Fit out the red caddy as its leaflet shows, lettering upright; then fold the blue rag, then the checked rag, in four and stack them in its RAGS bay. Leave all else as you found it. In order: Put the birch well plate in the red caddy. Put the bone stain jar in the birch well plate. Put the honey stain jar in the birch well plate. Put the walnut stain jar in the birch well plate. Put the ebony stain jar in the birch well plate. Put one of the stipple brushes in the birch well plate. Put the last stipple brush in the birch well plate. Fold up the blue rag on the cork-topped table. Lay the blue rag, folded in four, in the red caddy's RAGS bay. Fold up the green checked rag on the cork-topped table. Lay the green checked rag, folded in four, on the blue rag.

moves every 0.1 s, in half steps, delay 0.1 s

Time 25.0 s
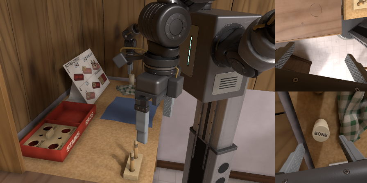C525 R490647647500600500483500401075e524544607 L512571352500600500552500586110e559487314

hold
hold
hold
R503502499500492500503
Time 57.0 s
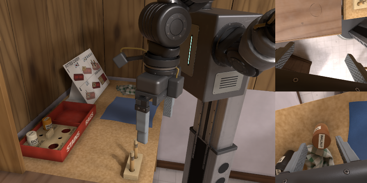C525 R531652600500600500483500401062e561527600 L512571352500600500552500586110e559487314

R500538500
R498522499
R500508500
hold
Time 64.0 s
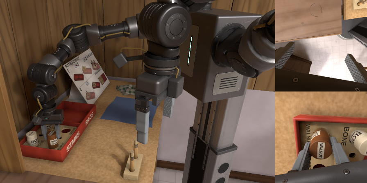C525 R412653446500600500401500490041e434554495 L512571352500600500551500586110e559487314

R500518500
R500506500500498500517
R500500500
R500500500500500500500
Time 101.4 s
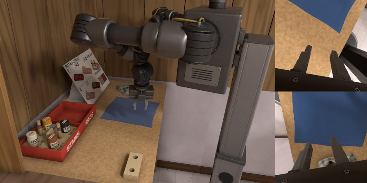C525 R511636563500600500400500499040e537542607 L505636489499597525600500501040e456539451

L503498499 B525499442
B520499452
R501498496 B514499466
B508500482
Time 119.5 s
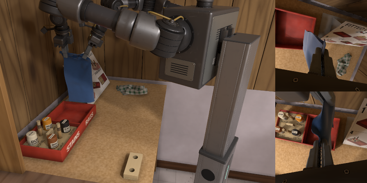C525 R431585524450586488478500597004e513519572 L408585528494595531517470594003e433513448

R468502499 L467498498
R491500501 L491498501501498503500
hold
hold
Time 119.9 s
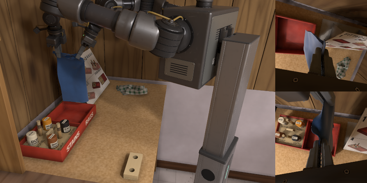C525 R425585524450586488478500597004e511520566 L402585528493595531517470594003e433514451

hold
hold
L498502499
R500502500 L498502499
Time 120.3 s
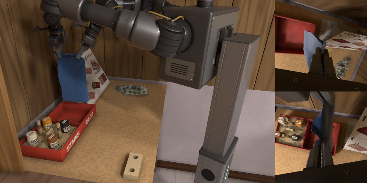C525 R425585524449586488478500597004e511520566 L402585528493595531516470594003e433514450

R500502500
hold
hold
hold
hold
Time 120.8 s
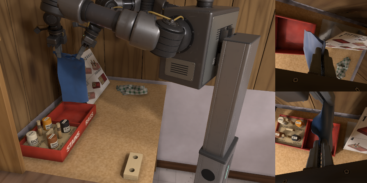C525 R425585524450586488478500597004e511521566 L402585528493595531516470594003e433514450

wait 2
Re497522503
Re494542504
R500500500e494550504 Le503492503
Re495548502
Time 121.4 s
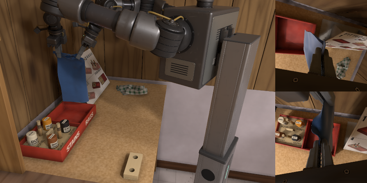C525 R425585524449586488478500597004e510525566 L402585528493595531516470594003e433514450

Re495548496
Re493554495
R502516501499500502500e496556499 L500514500
R501540503 L499540504
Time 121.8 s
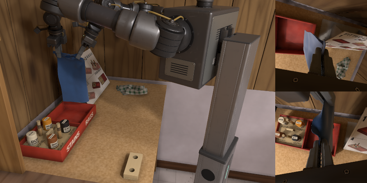C525 R425585524450586488478500597004e509535566 L402585528493595531516470594003e433513450

R502564505499500504500 L500566504
R498568506499500504500 L497568507
R500572504 L500572506
R502566505499500502500 L500566504
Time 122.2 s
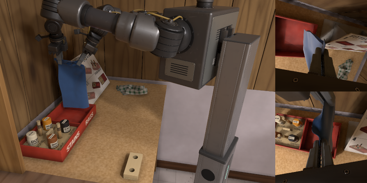C525 R425596524448584488478500597004e510545568 L402596529493595531516470594003e432520451

R501556496499500504500 L500556496
R500554483499498508500 L499554480
R494550464498500512500 L493550461
R491546443496500518500 L490548443e489522451
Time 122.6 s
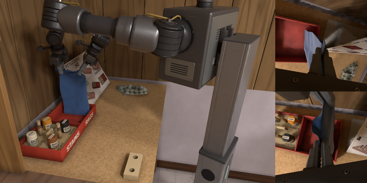C525 R425609524445583487477500597004e512555569 L402609528493595531517470594003e431528451

R488546429494500521500 L488548431e490518443
R489548427494500521500 L488552429
R490556430496500518500 L489558432
R492564435498500512500 L490566436
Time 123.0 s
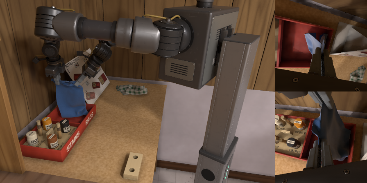C525 R423619511435575485478500597004e513566566 L399619515493595531517470594003e429533440

R491570439499500508500e500538449 L488572440
R490574441498498506500e500534444 L488574442
R493574446498498506500e501536441 L489574451
R495574456 L493576467500500500500
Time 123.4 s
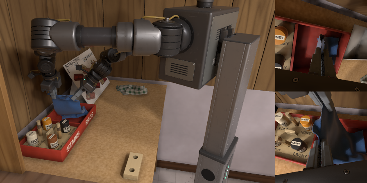C525 R421634499431570484478500597004e513575555 L397634502493595531517470594003e428541431

R502570488 L500570500
R510560536500500496500 L507558543
R516554572502500490500 L513550573
R516548581502500484500 L514546582
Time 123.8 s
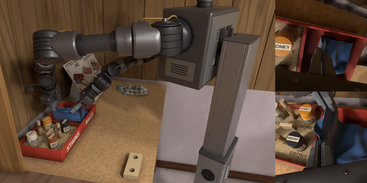C525 R420648496430570484478500598004e516582548 L397649501494595531517470594003e429550434

R515550578503500482500 L512548575
R514548570505498481500 L511548568
R513546561505498481500 L510544557
R511540551504500484500 L509538548
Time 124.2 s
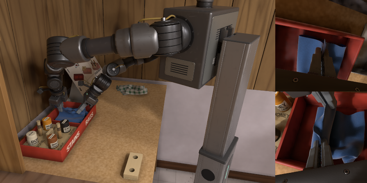C525 R423659512439578486478500597004e517583552 L400659517494595531517470594003e432559450

R509534544502500488500 L508532541
R507530537502500490500 L506528536
R505522526 L505522526
hold
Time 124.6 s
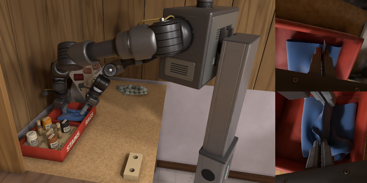C525 R425666521446583487477500597004e516583550 L401666526494595531517470594003e437566461

R503504503503500499518 L500504500500500500519
hold
hold
hold
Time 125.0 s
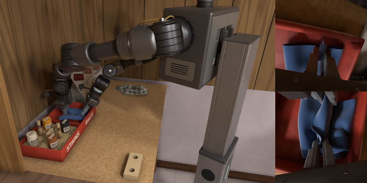C525 R425667523447584488477499597016e516583549 L401667527493595531517470594020e438567464

hold
hold
R504490501e499492519 L501490498
R515472506 L501476496
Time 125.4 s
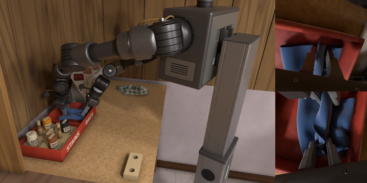C525 R425668523448584488477499597022e516583549 L401667527493595531517470594022e438567464

R522450510 L502460494
R522430508 L503448493
R526414505 L507438494
R535404505e508460574 L509432493e481446471
